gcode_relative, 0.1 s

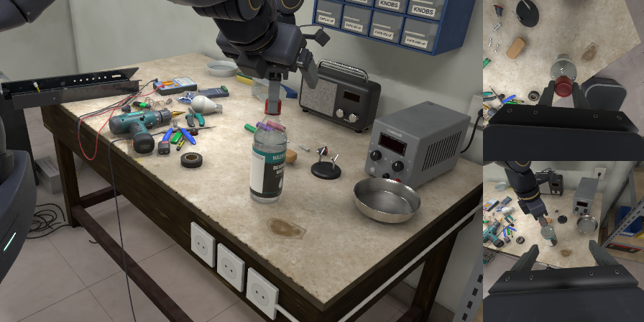R 517 310 380, 34 68 -65, 90 -45 -1, 100. L 518 522 242, 0 0 -100, 0 -100 0, 33. Camera 486 -379 606, -3 87 -49, 100 6 4

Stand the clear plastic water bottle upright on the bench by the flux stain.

T2 G91 G1 X0.7 Y-0.2 Z-1.9 A0.0 B0.0 C0.0 S23.2
